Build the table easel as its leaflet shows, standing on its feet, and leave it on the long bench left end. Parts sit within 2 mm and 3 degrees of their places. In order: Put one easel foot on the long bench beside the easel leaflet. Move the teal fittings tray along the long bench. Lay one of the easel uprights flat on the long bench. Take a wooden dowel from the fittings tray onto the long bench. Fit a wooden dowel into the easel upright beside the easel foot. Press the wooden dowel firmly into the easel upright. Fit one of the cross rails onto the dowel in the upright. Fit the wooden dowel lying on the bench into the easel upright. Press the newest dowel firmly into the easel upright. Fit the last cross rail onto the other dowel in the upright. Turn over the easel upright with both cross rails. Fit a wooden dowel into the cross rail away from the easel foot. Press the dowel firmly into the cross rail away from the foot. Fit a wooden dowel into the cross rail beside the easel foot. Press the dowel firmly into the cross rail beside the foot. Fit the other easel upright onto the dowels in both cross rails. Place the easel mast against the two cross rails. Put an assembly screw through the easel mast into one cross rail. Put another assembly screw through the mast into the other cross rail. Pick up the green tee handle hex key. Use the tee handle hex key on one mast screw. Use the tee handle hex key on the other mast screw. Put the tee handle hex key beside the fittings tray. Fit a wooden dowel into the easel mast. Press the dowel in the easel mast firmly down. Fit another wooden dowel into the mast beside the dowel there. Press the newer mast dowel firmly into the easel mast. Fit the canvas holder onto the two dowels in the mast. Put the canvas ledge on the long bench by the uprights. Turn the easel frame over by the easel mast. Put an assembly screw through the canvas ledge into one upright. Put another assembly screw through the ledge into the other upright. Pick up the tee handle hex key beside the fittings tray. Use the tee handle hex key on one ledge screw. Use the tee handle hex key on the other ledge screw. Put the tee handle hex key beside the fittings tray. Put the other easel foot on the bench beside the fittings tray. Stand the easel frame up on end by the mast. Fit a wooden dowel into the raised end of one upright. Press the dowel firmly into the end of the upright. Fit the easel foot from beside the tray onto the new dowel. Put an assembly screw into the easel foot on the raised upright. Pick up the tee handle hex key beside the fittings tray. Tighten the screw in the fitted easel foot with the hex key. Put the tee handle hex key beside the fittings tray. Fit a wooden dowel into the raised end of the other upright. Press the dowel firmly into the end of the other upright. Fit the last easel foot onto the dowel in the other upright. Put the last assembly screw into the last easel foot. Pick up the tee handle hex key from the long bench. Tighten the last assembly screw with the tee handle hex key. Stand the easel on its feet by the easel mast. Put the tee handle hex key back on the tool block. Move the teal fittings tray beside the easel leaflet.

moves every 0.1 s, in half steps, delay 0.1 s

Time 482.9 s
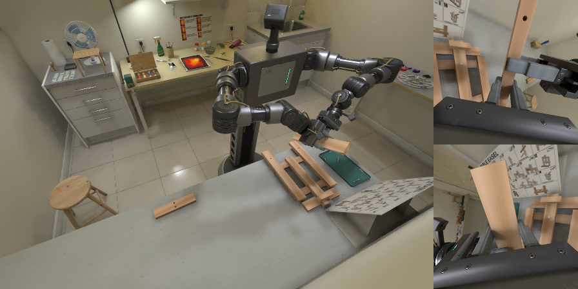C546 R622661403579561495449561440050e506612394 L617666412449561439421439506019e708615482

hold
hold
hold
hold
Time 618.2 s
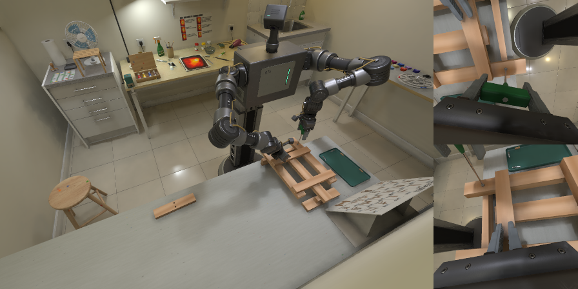C546 R596717432557576531547500412012e504633393 L622702460501600501489500599075e674602456

L503500494500382500500
L503500494500382500500e506498503
L505502497500382500500
L505502497500382500500
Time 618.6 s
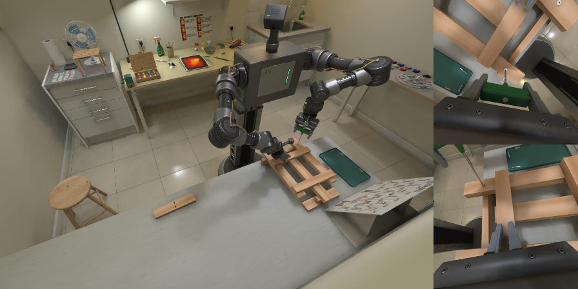C546 R596717432557576531547500412012e504633393 L623702460500600501420500560075e675603457

L504502499502382500500e509500504
L504500499502382500500
L504500501500382500500
L504500501500382500500e503498505
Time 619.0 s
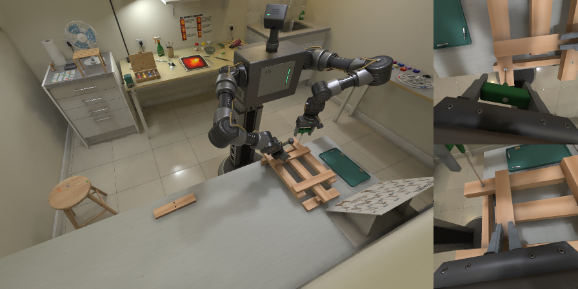C546 R596717432558576531547500412012e504633393 L623702460499600502404499474075e678603458

L504500501500382500500
L504500501502382500500
L504502503502382500500
L502502502502382498500e494494499
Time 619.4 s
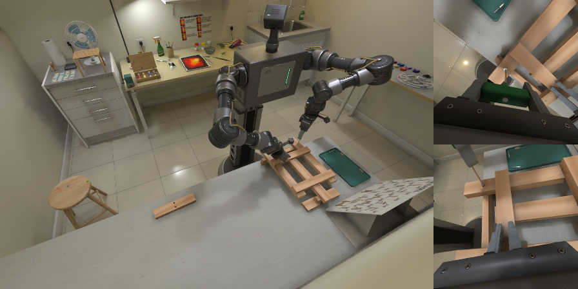C546 R596717432558576531547500412012e504633393 L624702460498600501444499417075e678603458

L502500502500382498500
L500498502500382498500
L500500502500382500500
L500500502500390500500
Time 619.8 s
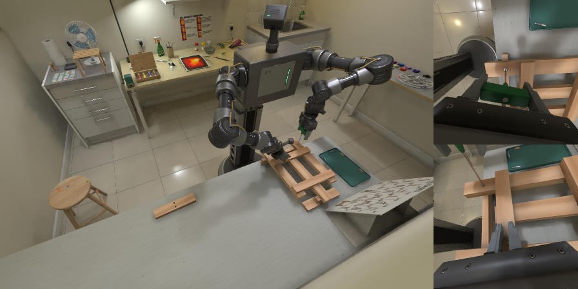C546 R596717432558576531547500412012e504633393 L624702461499600500522500402075e677602458

L500502500500428500500e494494497
hold
L500500498
hold
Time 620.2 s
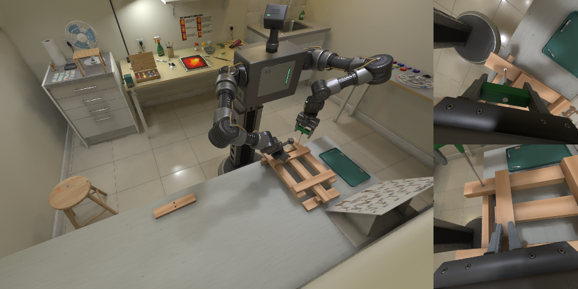C546 R596717432558576531547500412012e504633393 L624702461499600499568500427075e676602458

hold
L500504500502498502500
L500510500
L500512498
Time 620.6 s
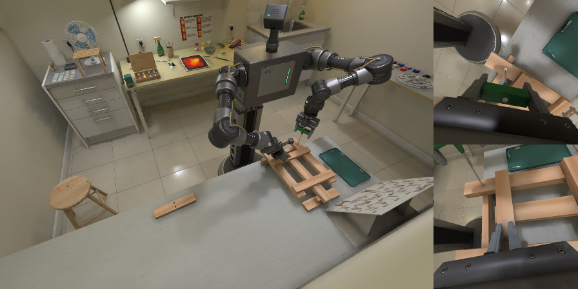C546 R596717432558576531547500412012e504633393 L623702462499600499568500427075e677602458

L500510498500508500500
L500510498500546500500
L503510496498588502500
L503510494500612502500
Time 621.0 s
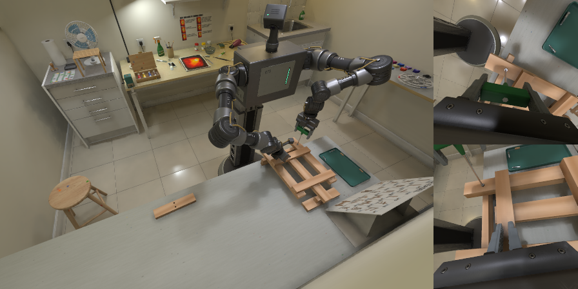C546 R596717432558576530547499412012e505633393 L623703462499600500553500415075e677603457

L503512494500620502500e504510501
L501512494500620502500
L501512492498620502500
L499514492498620502500
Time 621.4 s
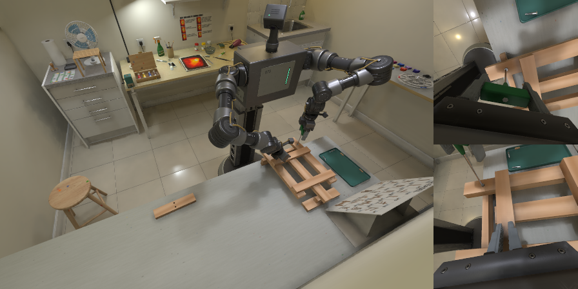C546 R596717432558576530547499412012e504633393 L624703461498600501466501406075e678604458

L499514492498620502500e495512495
L497516493498620502500e493510493
L497516493497622504500e493510495
L497516493497622504500
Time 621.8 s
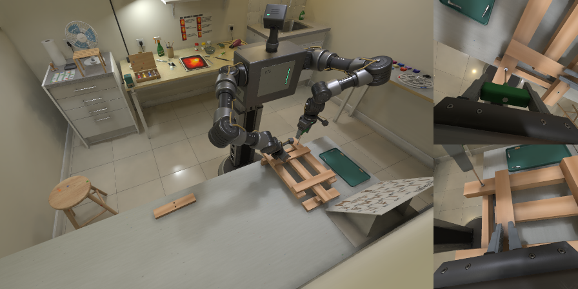C546 R596717432558576530547499412012e504633393 L623703461499600502413501451075e677604457

L497516495497620504500
L495516495497620504500
L494516497499620504500e491512494
L494516497499622504500e495512495
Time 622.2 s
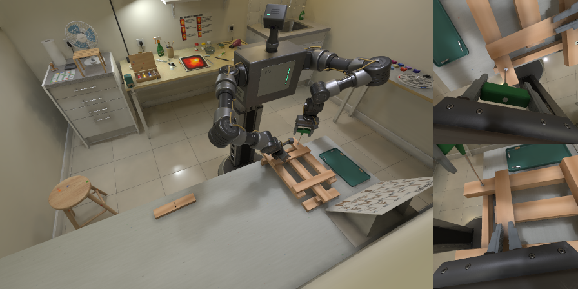C546 R596718432558576530547499412012e504633393 L623703460501600502408500540075e674603456

L496516499499620506500e500514498
L496516499499620506500e498516498
L498516500499620504500
R502502498500500500500 L502500498500504500500
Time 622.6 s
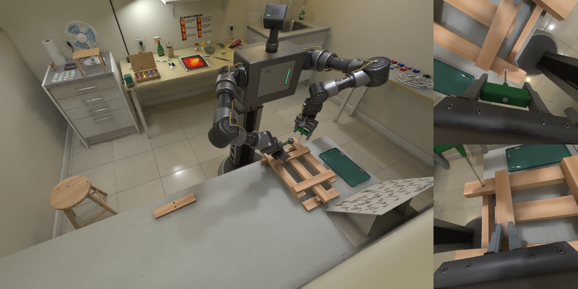C546 R596717432558576530547499412012e504633393 L623704460501600502438499578075e674604456

hold
hold
L500500498
R500502500
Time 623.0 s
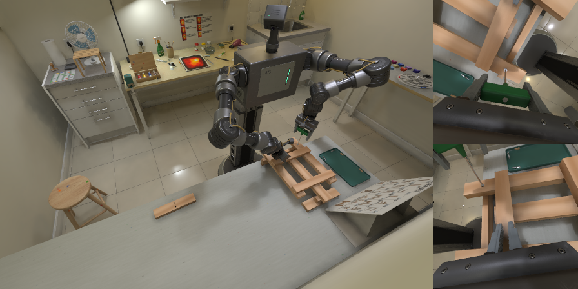C546 R596717431558576531547499412012e504633393 L623704460501600502438499579075e674604456

L500502498
L500504498
L500506498
hold
hold
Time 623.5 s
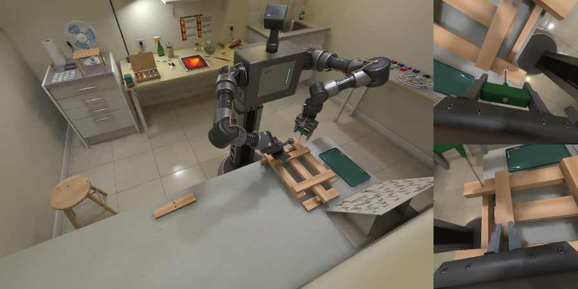C546 R596717431558576530547499412012e504633393 L622704460501600502438499579075e674604456

L502502498500500500500
L502496500
L502492500
L502488500498494500500
L502492498498460498500
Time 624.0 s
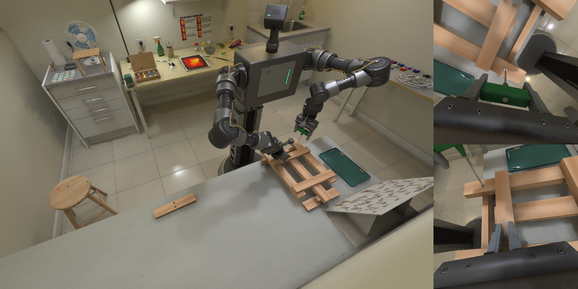C546 R596717431558576531547499412012e504633393 L623703460501600502438499578075e675603456

L500496498500424498500
L502500498500402500500
L504502499500398500500e509498504
L504502499500398500500
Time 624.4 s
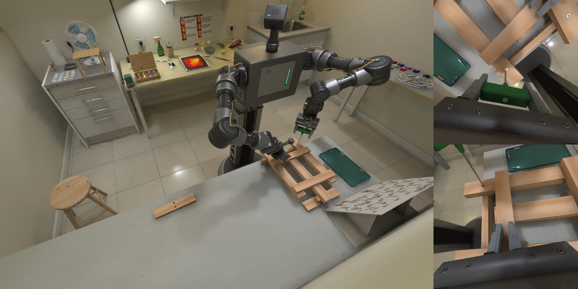C546 R596717431558576531547499412012e504633393 L623702460500600502407500538075e676603457

L502500498500396500500
L502500500500396500500
L502500500500396498500e502496502
L504500503500398498500
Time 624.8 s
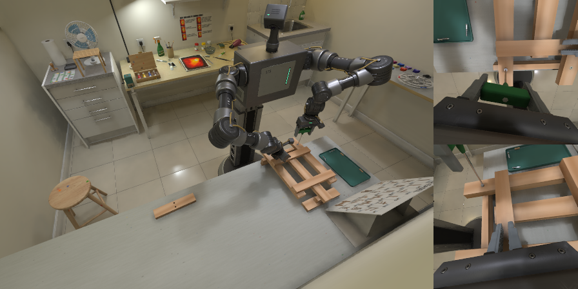C546 R596717431558576531547499412012e504633394 L624702460499600502403500477075e677603457

L502498502500398498500
L502498502500396500500
L502500502500404500500e500498502
L502500502500436500500
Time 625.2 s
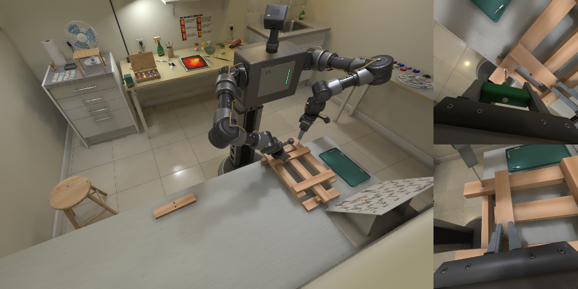C546 R596717431558576531547499412012e504633393 L624702460499600501442501419075e677603458

hold
L500500500
hold
hold
hold
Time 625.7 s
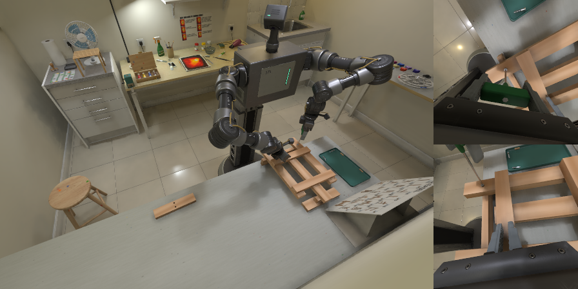C546 R596717431558576531547499412012e504633393 L624702460499600501467501406075e678602458

hold
L500498502
hold
hold
L500500500
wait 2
L498504500498498500500
L496506499
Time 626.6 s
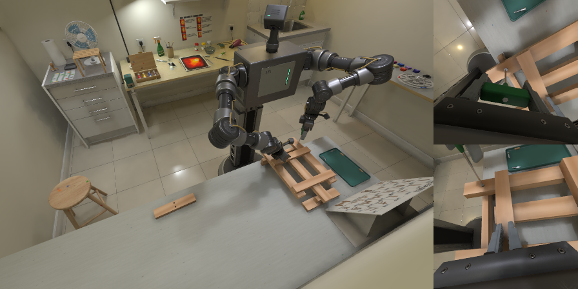C546 R596717431558576531547499412012e504633393 L624702461499600501467500406075e677602458

L496508499
L498506500
L500508500
L500508500500508500500
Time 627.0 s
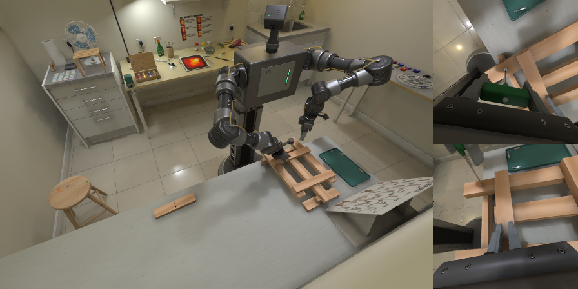C546 R596717431558576531547499412012e504633393 L624703461499600500467500405075e676603457

L498506498500542500500
L498506498500582500500
L498506498500606500500e494504497
L496506497500616502500
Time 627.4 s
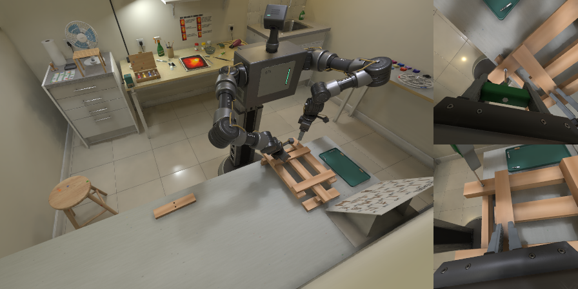C546 R596717431558576530547499412012e504633393 L623704460500600501430501428075e676604457

L496508497500616502500
L496508497500614502500
L496508499500616502500e489506496
L496510499500616502500e491504494
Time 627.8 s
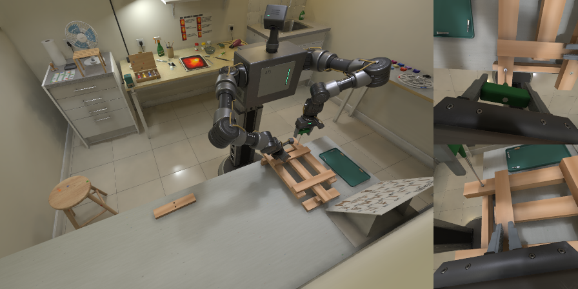C546 R596717431558576530547499412012e504633393 L623704460501600502400501496075e675604456

L496510499500616502500e493506495
L496510501500616502500e495510495
L496510501502616502500e492510497
L496510501502616502500
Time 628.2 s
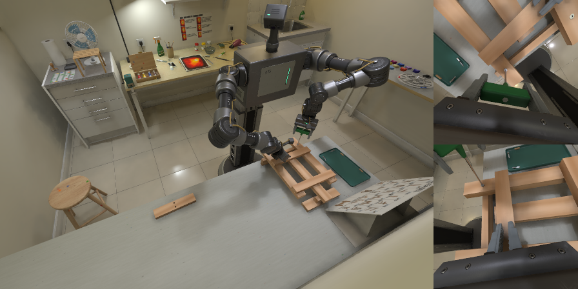C546 R596717431558576530547499412012e504633393 L622704460502600501425501567075e673603455

L498510502502616502500
L497510504500616502500
L497510504502616502500e496508497
L499510504502616502500
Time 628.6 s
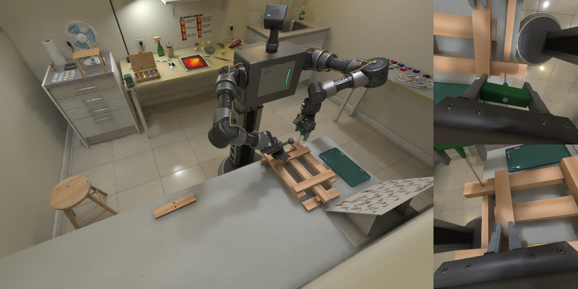C546 R596717431558576530547499412012e504633393 L622704461503600500483500598075e672604455

L499510504502616502500
L499510504502616502500
L501510504502618502500
L502510502502616502500e510508502
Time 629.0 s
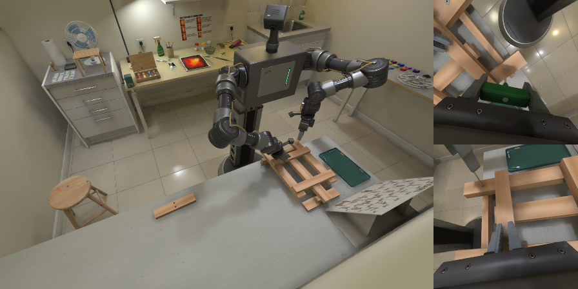C546 R596717431558576530547499412012e504633393 L622704461503600499556499583075e672604455

L502510502502616502500
L502510500502610500500
L500510500502574500500
L500510500502534500500
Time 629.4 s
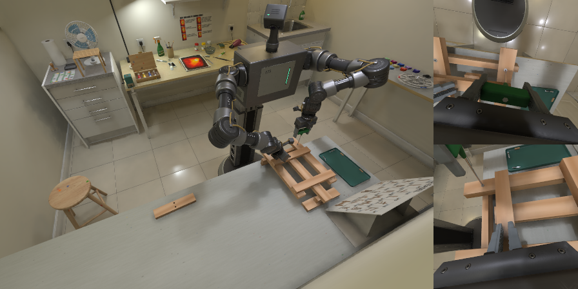C546 R596717431558576530547499412012e504633394 L622704462502600498598499522075e674605455

hold
hold
L500504500500502502500
L498498500500500502500
L498492500
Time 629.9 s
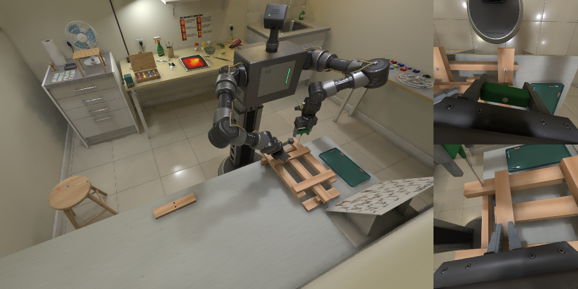C546 R596717431558576530547499412012e504633394 L622704462502600498598498519075e674605455

L498488500500492502500
L498490500500454502500
L498496500500412502500
L498498498500390500500e490490498
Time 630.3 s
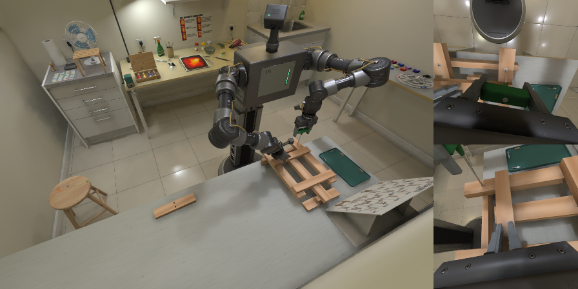C546 R596717431558576531547499412012e504633393 L622703461501600498595499530075e674604456

L496500497500384500500
L498498498500384500500
L500500498500382500500
L502500498498384500500e494494501
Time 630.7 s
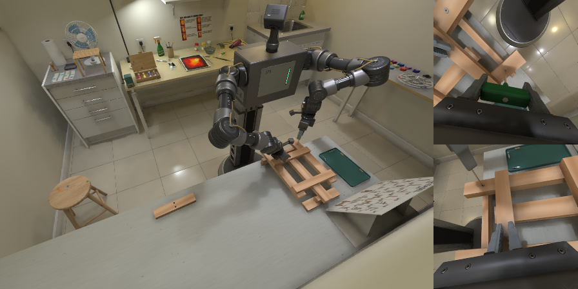C546 R596717431558576531547499412012e504633393 L622702461502600500546499589075e673603455

L500500498498382500500
L501498496498382500500
L501498496500380500500
L503500496500382500500e508498501
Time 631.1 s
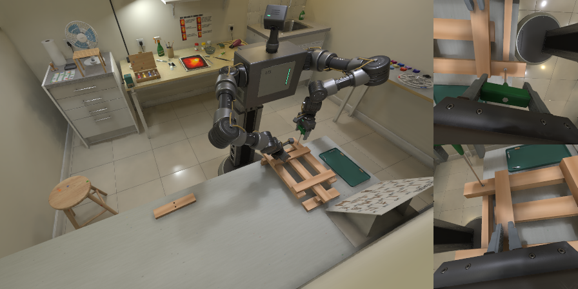C546 R596717431558576531547499412012e504633393 L622702460502600500458500591075e673602456

L504500499500382500500
L502500498498382500500
L502500498498382500500e506498503
L502500498498384500500
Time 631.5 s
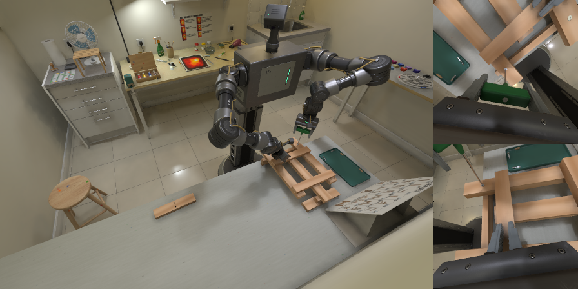C546 R596717431558576531547499412012e504633393 L623702460501600501405501532075e674602456

L504500501500382500500
L504500503500382500500e509498504
L504500503500382500500
L502500502498382500500e502496502
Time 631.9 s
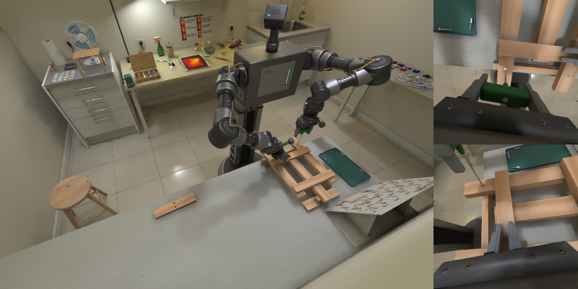C546 R596717431558576531547499412012e504633393 L623702460500600501407500462075e675602457

L502500502498382500500
L502500502500382500500
L502498502500382502500e502494502
L500500502500382500500
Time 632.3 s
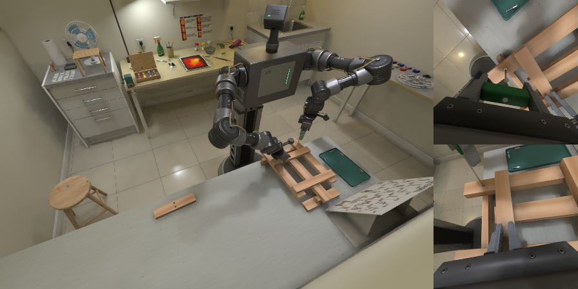C546 R596717431558576531547499412012e504633393 L623702461499600500473500404075e676602457

L499500504500382500500
L499500504500382500500
L500500502498388500500e492494499
L500500502500428500500
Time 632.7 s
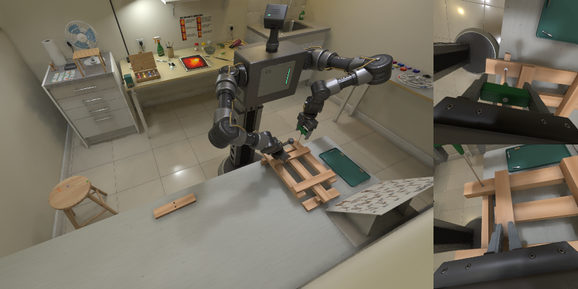C546 R596717431558576531547499412012e504633393 L623702461500600499542499409075e676601457

L500500502500468500500
hold
hold
hold
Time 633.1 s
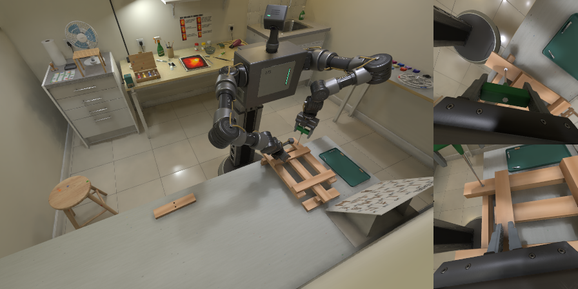C546 R596717431558576531547499412012e504633393 L623702462500600499569499428075e675601457

L500502498
L500506498500500502500
L500508498
L502506498
L500506498
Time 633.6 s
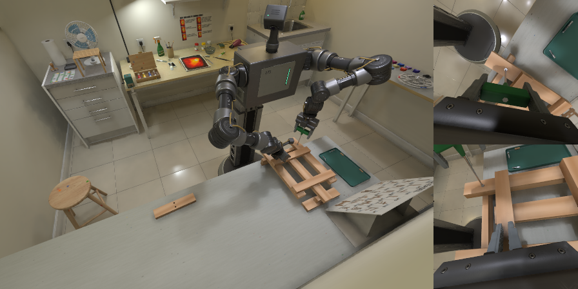C546 R596717431558576531547499412012e504633393 L623703461499600499569500428075e675602457

L500510498500506500500
L500506498500534500500
L502506498500566500500
L502508498500586500500e506506499
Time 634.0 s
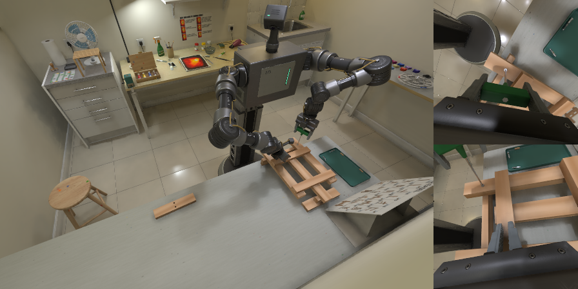C546 R596717431558576531547499412012e504633393 L623704461499600499559500419075e676603457

L502508498500594500500e504506499
L503510496500594500500e502506498
L501510496500590500500
L500510498500562500500
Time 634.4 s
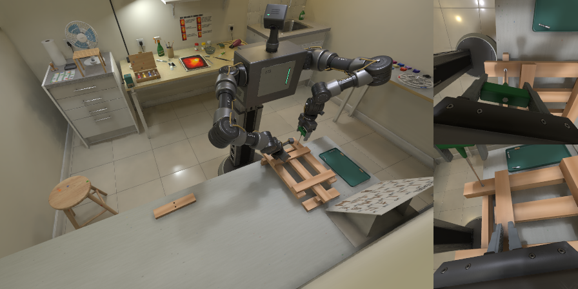C546 R596717431558576530547499412012e504633393 L624704461498600500503500400075e677603457

hold
hold
hold
L500510498498522500500
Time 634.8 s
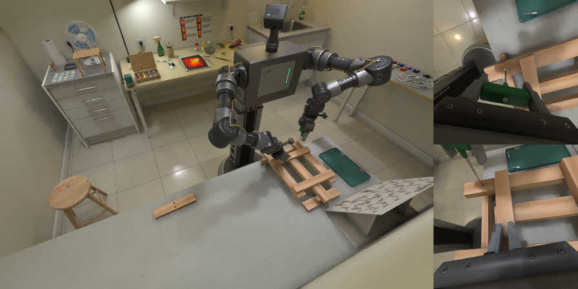C546 R596717431558576530547499412012e504633394 L624704461498600500486500401075e677603457

L500510498500538500500
L500510498500532500500
hold
hold
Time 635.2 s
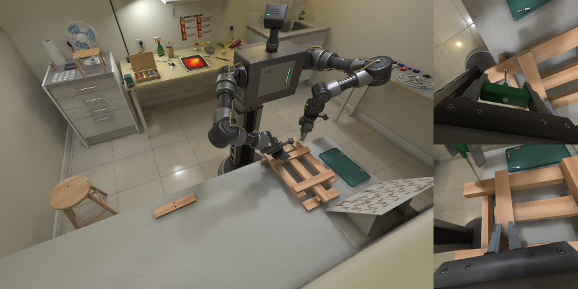C546 R596717431558576530547499412012e504633394 L624704461499600501470501404075e677604457

hold
L500510500498522500500
L500510498498536500500
L500510498500532500500
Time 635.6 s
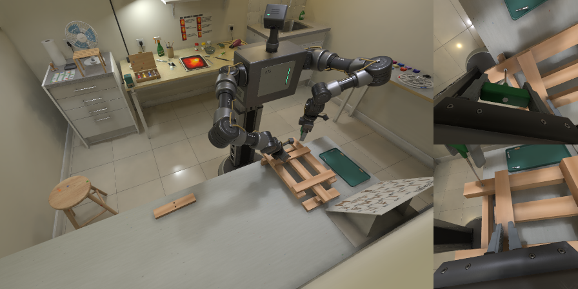C546 R596717431558576530547499412012e504633394 L624704461499600501464500407075e677604457

hold
hold
hold
L500510498498540500500
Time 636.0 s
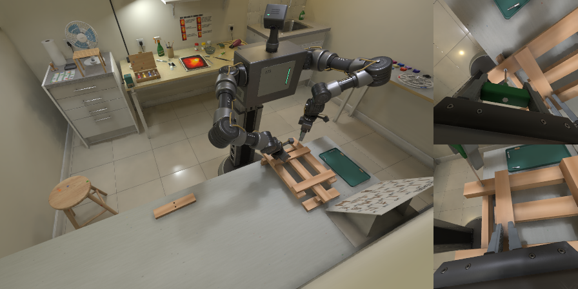C546 R596717431558576530547499412012e504633394 L624704460499600501456501410075e677604457

L498510498498568500500e497504495
L498510498500558500500e497504495
L500510498500528500500e496504497
hold
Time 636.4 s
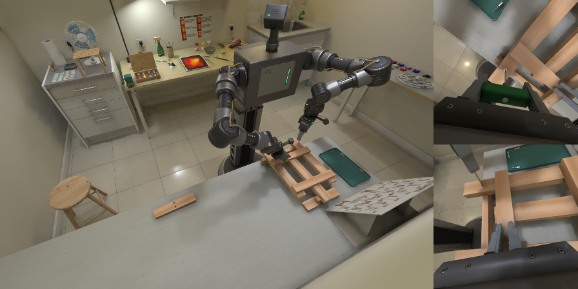C546 R596717431558576530547499412012e504633393 L623704460499600501432501427075e676604457

hold
hold
L500510498498540502500
L498510498498568502500
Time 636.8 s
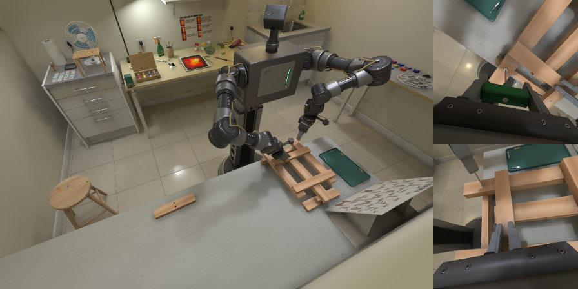C546 R596717431558576530547499412012e504633393 L623704460499600502430501428075e676603457

L498510498500560500500
hold
hold
hold
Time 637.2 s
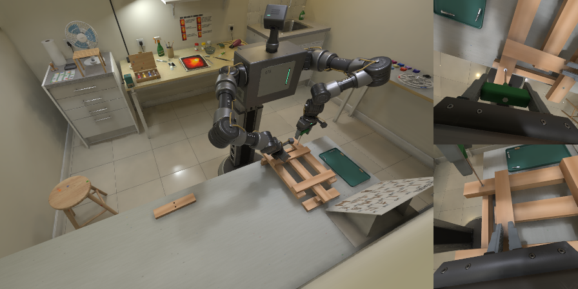C546 R596717431558576530547499412012e504633393 L623704460500600502411501454075e676604457

L500508500498540502500
L498510498498568502500
L498508498500558502500e494504497
L498508498500530500500
